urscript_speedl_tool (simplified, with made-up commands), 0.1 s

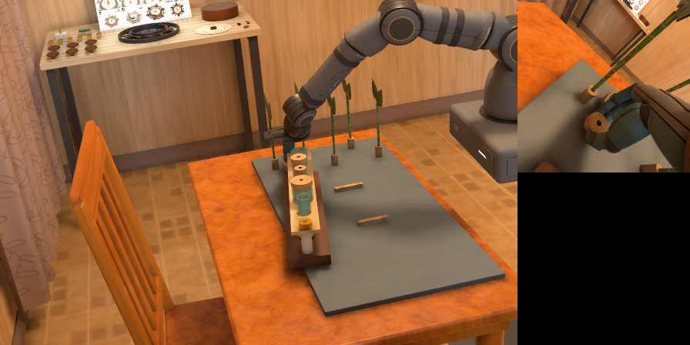R -7 813 1718, -5 100 -1, -10 1 99, 24, tips 13 19 104, 18 57 106, 3 54 105. Base. Camera 845, -5 43 90, 99 11 0

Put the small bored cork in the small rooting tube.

speedl(in_tool([0.003, -0.002, -0.051, 0.00, 0.00, 0.00]), a=5)
rq_move(227)
set_thumb([0.000, 0.000, 0.000])
set_index([0.000, 0.000, 0.000])
set_middle([0.000, 0.000, 0.000])
set_base([0.000, 0.000, 0.00])
